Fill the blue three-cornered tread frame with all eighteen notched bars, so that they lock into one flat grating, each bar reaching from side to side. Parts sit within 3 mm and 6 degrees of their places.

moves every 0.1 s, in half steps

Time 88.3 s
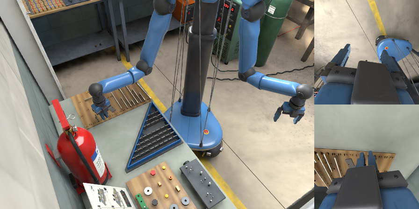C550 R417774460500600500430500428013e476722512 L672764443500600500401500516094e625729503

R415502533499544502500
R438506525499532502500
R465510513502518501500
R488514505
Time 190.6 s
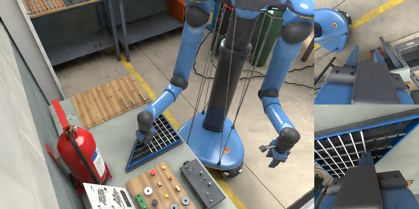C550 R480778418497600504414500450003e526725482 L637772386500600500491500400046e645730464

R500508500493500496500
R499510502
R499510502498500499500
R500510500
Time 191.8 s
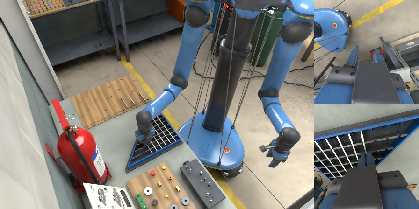C550 R479781418499600500414499449013e526725483 L637772386500600500491500400046e645730464

hold
hold
hold
R501494502
R501486504
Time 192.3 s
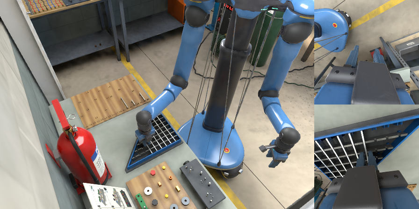C550 R479780418500600500414500449013e526725483 L637772386500600500491500400046e645730464

R494472513
R488466528
R473474555
R459486582
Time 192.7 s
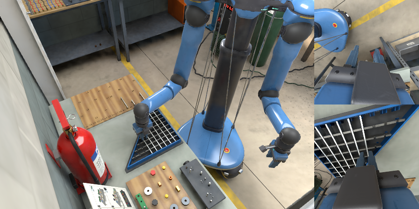C550 R475774427499600500414499449013e526726487 L637772386500600500491500400046e645730464

R451496600
R447500607
R447500609
R447500609
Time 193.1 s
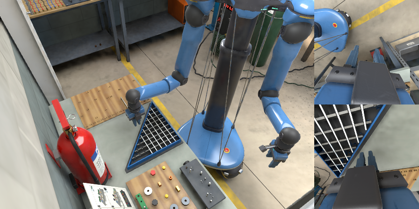C550 R464774451500600499414499449013e527728496 L637772386500600500491500400046e645730464

R447500609
R447500609
R446500611
R446500611
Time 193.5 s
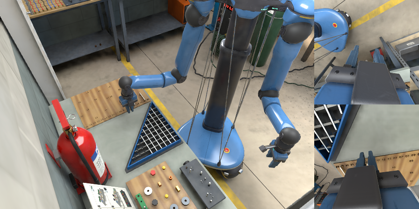C550 R452774475500600499414500449013e526729502 L637772386500600500491500400046e645730464

R447500609
R448502604
R458508586
R469514562
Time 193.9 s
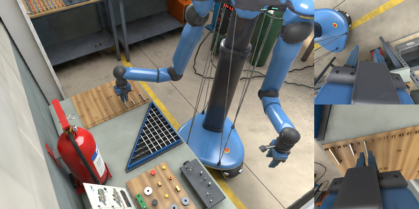C550 R442775495500600499414500449013e521728506 L637772386500600500491500400046e645730464

R482520534
R492520514
R497514503
R498510499
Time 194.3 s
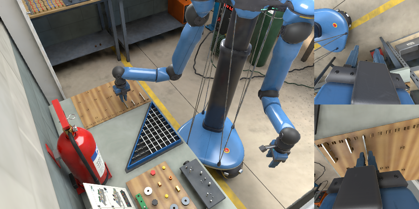C550 R440779499500600500414500449013e520728507 L637772386500600500491500400046e645730464

R500504500
hold
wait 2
R500504500
R502510501500498500500
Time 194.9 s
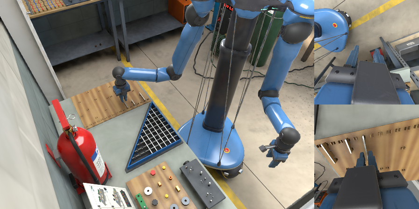C550 R440780499500600500414500449013e520728507 L637772386500600500491500400046e645730464

R502520501
R502524501
R500518500
R500510500
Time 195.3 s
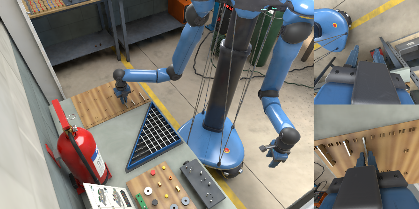C550 R441784499500600500414500449013e520728507 L637772386500600500491500400046e645730464

R500504500
hold
hold
R500500500500500500487
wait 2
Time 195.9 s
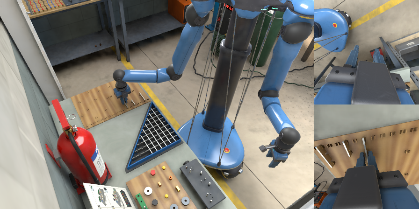C550 R441785499500600500414500449013e520728507 L637772386500600500491500400046e645730464

hold
hold
hold
R500498500
R500490500
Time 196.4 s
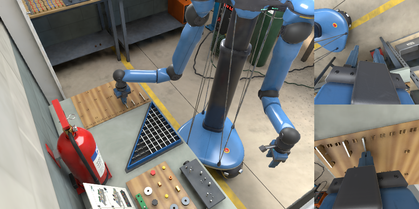C550 R441785499500600500414500449003e520728507 L637772386500600500491500400046e645730464

R500480500
R502468501
R502458501
R500462500
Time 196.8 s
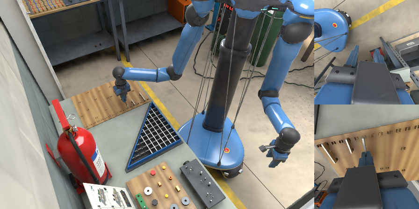C550 R441778499499600500414499449003e520728507 L637772386500600500491500400046e645730464

R500474500
R500486500
hold
hold
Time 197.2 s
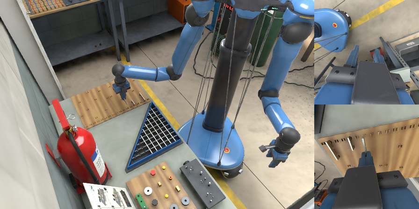C550 R441775499500600500414500449003e520727507 L637772386500600500491500400046e645730464

hold
R502494492
R508488479
R519484451502500501500
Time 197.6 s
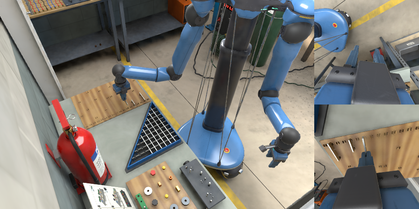C550 R441774497500600500414500449003e520728506 L637772386500600500491500400046e645730464

R529486423
R540492399502500501500
R546498386502500501500
R547498378
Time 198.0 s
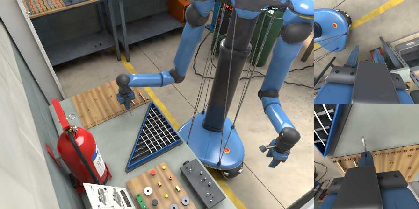C550 R450772476499600502414500449003e524728502 L637772386500600500491500400046e645730464

R547498378500500500500
R547500378502500501500
R546500380
R546500380499500502500
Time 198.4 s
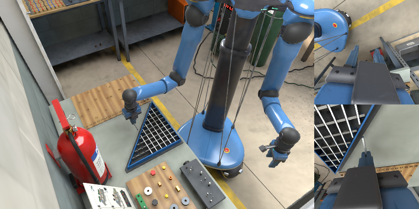C550 R461772446498600504414500449003e524727494 L637772386500600500491500400046e645730464

R544498382501500502500
R545498382
R545498384500502500500
R538500399500502500500
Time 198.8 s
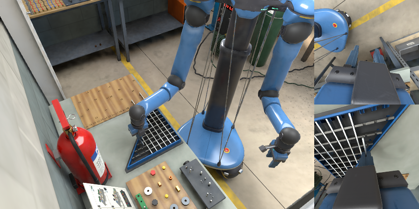C550 R471772420496600506414500449003e522724482 L637772386500600500491500400046e645730464

R530504421500500500500
R518508453
R508510479
R502508494
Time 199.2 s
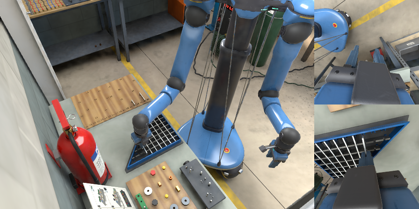C550 R474774411496600506414500449003e521721474 L637772386500600500491500400046e645730464

R500504500500500500500
R499502502
hold
hold
hold
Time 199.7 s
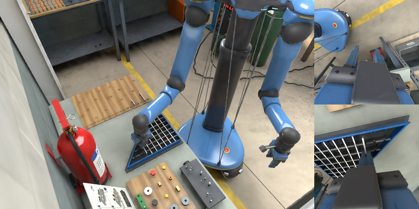C550 R474774411496600506414500449003e521721474 L637772386500600500491500400046e645730464

R502506501
R501512502
R501514502
R500510500
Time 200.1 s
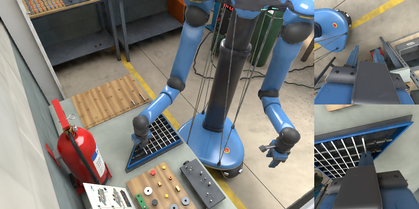C550 R475777412496600506414500449003e521721475 L637772386500600500491500400046e645730464

R504506495
R504504493
R503504497494500498500
R500506500491500495500
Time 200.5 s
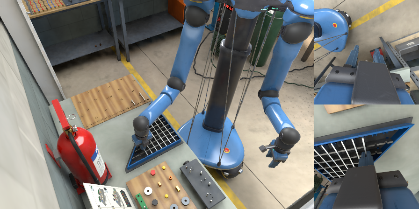C550 R475778411497600504414500449003e521721475 L637772386500600500491500400046e645730464

R499508502491500495500
R499510502495500496500
R499510502
R499508502498500499500
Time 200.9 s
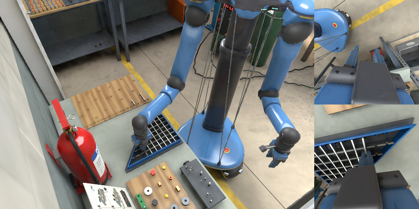C550 R475780411500600500414500449003e521722476 L637772386500600500491500400046e645730464

hold
hold
hold
hold
R500502500500500500514
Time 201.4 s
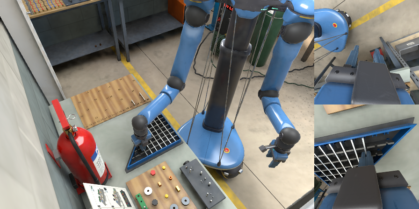C550 R475781411500600500414499449003e521722477 L637772386500600500491500400046e645730464

R500502500500500500510
hold
hold
hold
hold
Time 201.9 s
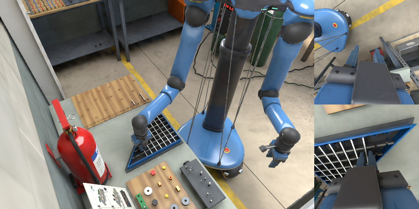C550 R475781411500600500414499449013e521722477 L637772386500600500491500400046e645730464

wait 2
R501494502
R501486504
R500474513
R500466529
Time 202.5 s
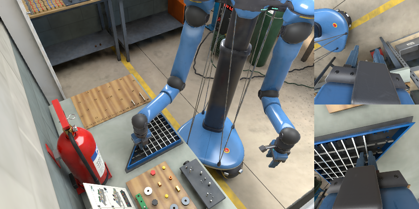C550 R475778413500600500414499449013e521722478 L637772386500600500491500400046e645730464

R497472560
R493484586
R491494606
R492500617
